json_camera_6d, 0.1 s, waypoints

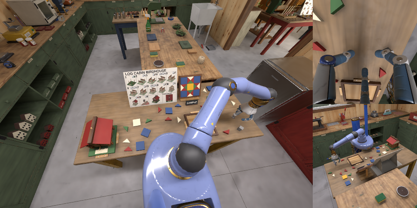R 620 91 789, 0 57 82, -28 79 -55, 56, tips 0 -36 147, 31 18 146, -31 18 147. Base. Head -8 55. Camera 771, 0 -57 -82
{"arm": {"position": [0.620, 0.091, 0.789], "rotation": [0.959, 0.229, -0.165, -0.282, 0.787, -0.549], "gripper": 0.056, "thumb": [0.000, -0.036, 0.147], "index": [0.031, 0.018, 0.146], "middle": [-0.031, 0.018, 0.147]}, "base": [0.000, 0.000, 0.000], "head": [-0.140, 0.960]}

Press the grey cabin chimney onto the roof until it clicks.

{"arm": {"position": [0.620, 0.091, 0.789], "rotation": [0.962, 0.222, -0.159, -0.273, 0.789, -0.551], "gripper": 0.057, "thumb": [0.000, -0.036, 0.147], "index": [0.031, 0.019, 0.147], "middle": [-0.031, 0.019, 0.147]}, "base": [-0.009, -0.014, 0.000], "head": [-0.154, 0.949]}
